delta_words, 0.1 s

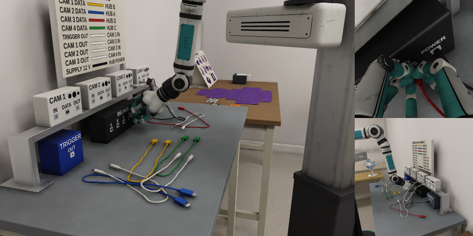R -174 347 1180, -76 61 24, 58 79 -18, 15, tips 0 -12 140, 7 -2 138, 15 9 142, -14 9 142, -8 -3 139. Base. Camera 401, 0 29 96, 100 0 0

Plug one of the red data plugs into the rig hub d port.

R left 5 up 1 away 2 tipaway 0 close 14t500500501i498500499m488496495r510496495l502501499 B500500500
